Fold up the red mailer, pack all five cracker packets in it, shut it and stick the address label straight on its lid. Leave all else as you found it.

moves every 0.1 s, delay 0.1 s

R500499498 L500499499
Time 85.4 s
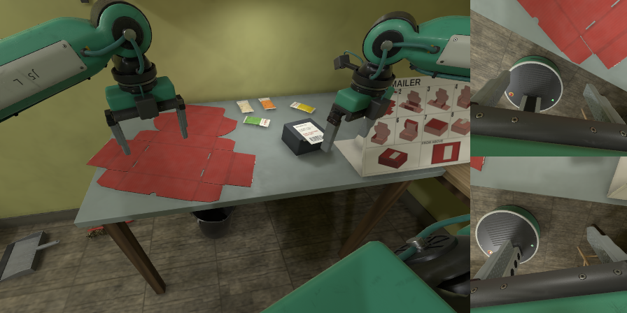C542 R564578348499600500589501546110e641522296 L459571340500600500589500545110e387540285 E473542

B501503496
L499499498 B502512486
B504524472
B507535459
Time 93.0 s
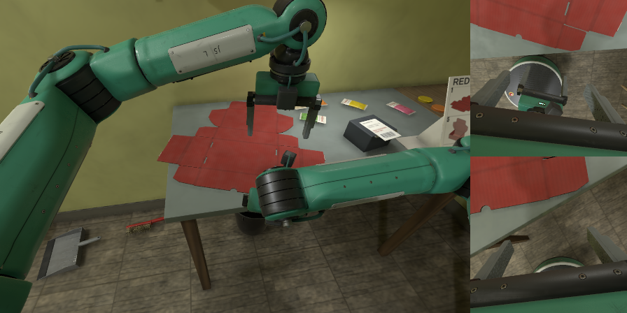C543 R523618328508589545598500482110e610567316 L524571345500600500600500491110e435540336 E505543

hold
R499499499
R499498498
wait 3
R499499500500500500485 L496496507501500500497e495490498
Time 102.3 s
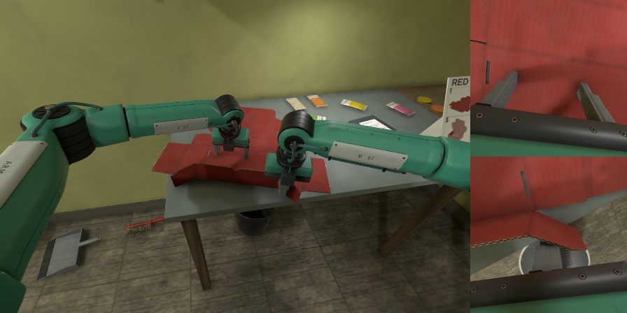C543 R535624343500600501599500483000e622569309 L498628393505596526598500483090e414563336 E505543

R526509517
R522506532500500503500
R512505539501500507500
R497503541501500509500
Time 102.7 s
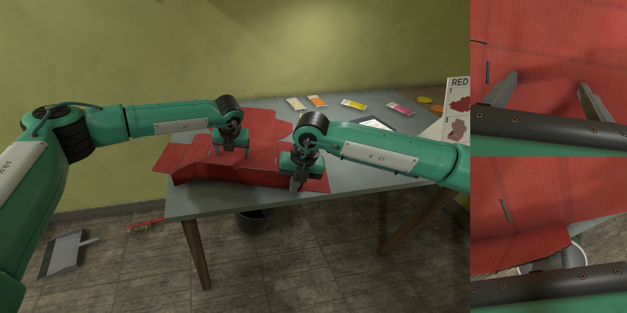C543 R543627355494600501598506483000e626571306 L498628393505596526598500483090e414563336 E505543

R483501537501500509500
R471500528502500508500
R465500517502500507500
R464500505502500505500
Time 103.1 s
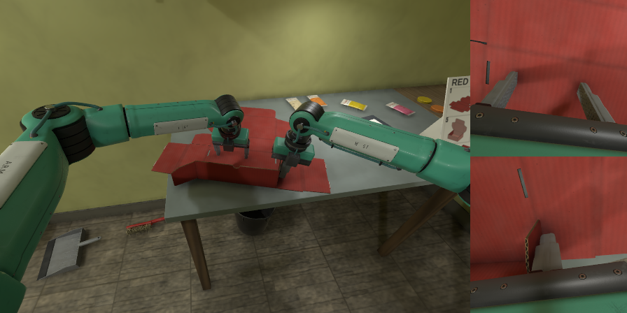C543 R532627367482598502597518483000e618574311 L498628393505596526598500483090e414563336 E505543

R465500495502500504500
R471500487501500504500
R481500485501500503500
R502499503500500500500
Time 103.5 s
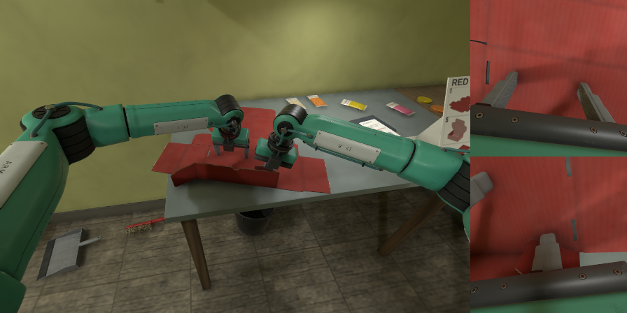C543 R520627363477597504596524484000e613576314 L498628393505596526598500483090e414563336 E505543

R522499523499500497514
R529498534499500496509
R528497536499500496510
R528496535499500496500
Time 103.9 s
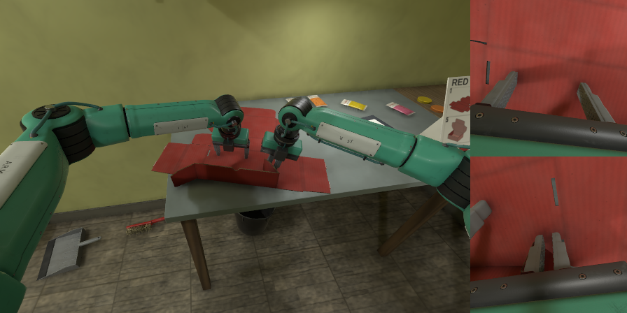C543 R530626376481598503597519483021e612573315 L498628393505596526598500483090e414563336 E505543

R529496534500500496523
R528496535500500495500
R526496536499501494518
R525500537499501495500
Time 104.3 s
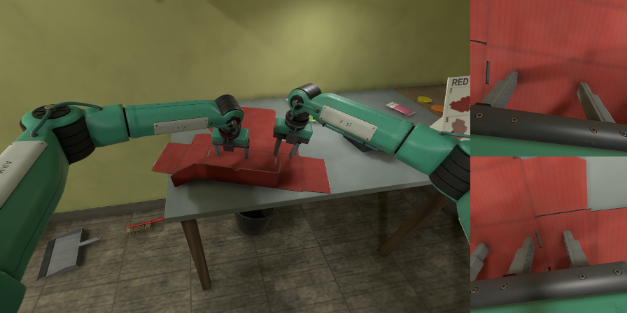C543 R543624391488599501598512483061e607570318 L498628393505596526598500483090e414563336 E505543

R524504536500500496509
R520508529500500497500
R513509521500500498500
R506513511
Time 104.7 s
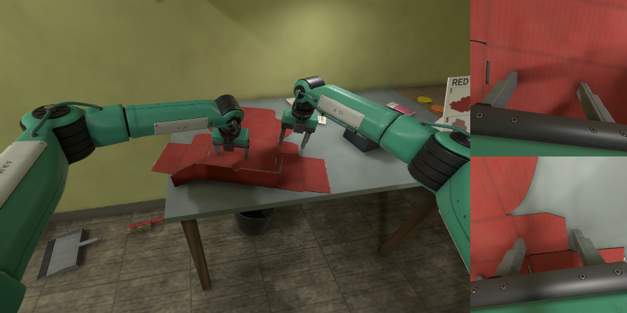C543 R551627405492600500598508483070e599569322 L498628392505596526598500483090e414563335 E505543

R501516503
R500511500
hold
hold
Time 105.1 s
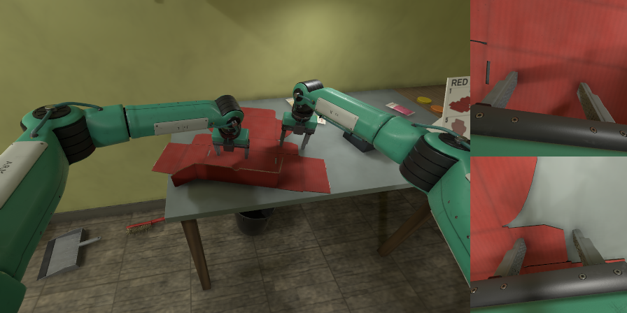C543 R552630406494600501598506483070e597570322 L498628393505596526598500483090e414563336 E505543

R496506501
R493505503
R490504503
R488504503
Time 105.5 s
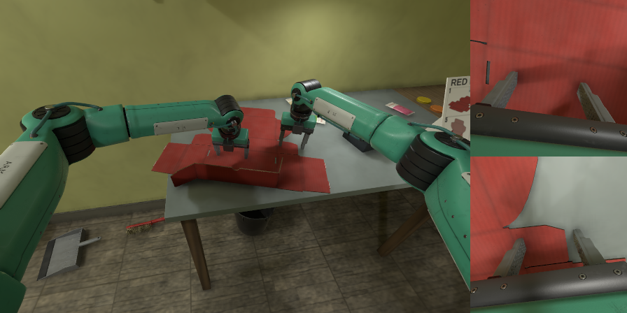C543 R551630407495600501598505482071e595570323 L498628393505596526598500483090e414563336 E505543

R490501502
R493497501
R495493500
R494489501
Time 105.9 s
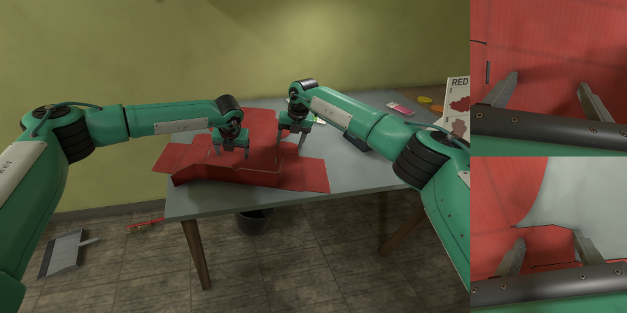C543 R549628407494600501598506482071e594569323 L498628393505596526598500483090e414563335 E505543

R492486501
R489483502
R485482502
R482483503
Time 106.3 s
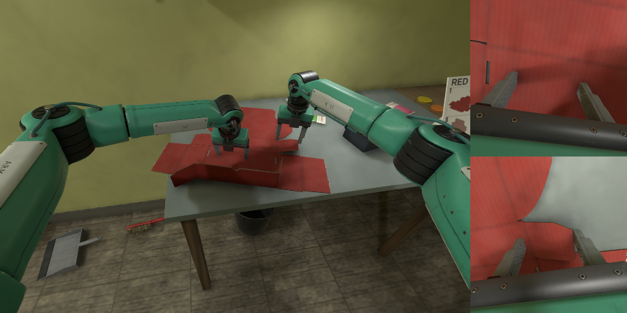C543 R547621407494600501598506482072e592566324 L498628393505596526598500483090e414563336 E505543

R479486503
R481488503
R498489500
R519492497
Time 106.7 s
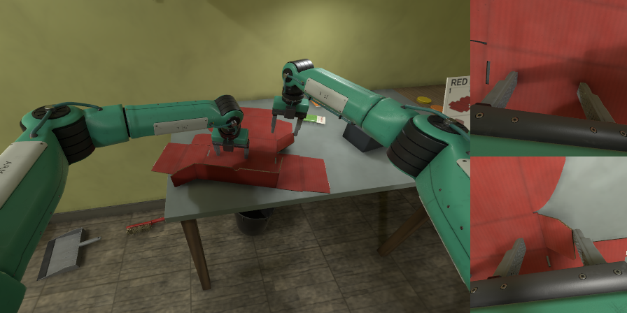C543 R543615407495600500598505483070e590562325 L498628393505596526598500483090e415563336 E505543

R526502496
R518513496
R507512498
R502504499
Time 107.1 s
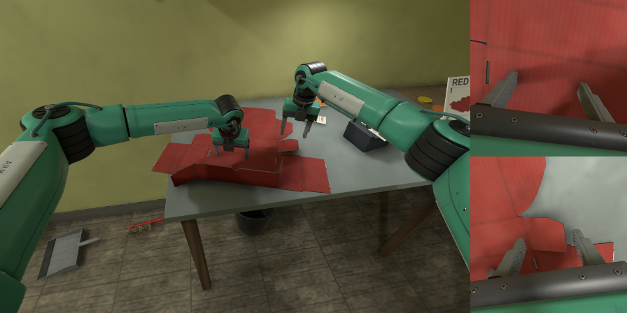C543 R551618406493600501598507483070e597564322 L498628392505596526598500483090e414563335 E505543

R500500500
hold
R499503501
R495519502500499500500
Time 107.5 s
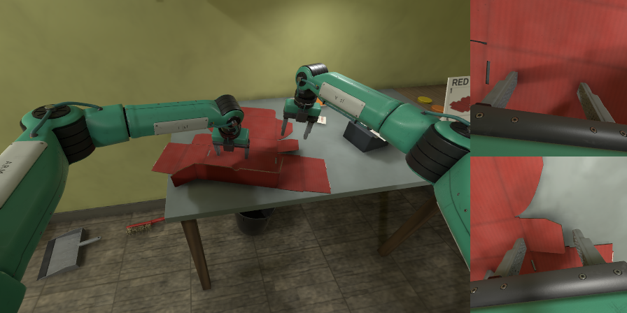C543 R551618406493600501598507483070e598564322 L498628392505596526598500483090e414563335 E505543

R492534503
R490527503
R490509503
R492496501
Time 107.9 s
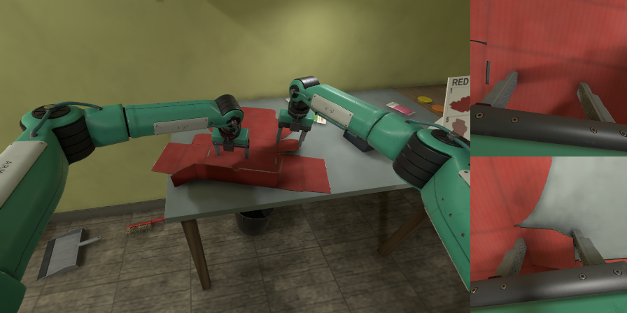C543 R548628407493600501598507483071e593569323 L498628392505596526599500483090e414563335 E505543

R493490501
R491487501500500501500
R489484502500500502481
R487484502
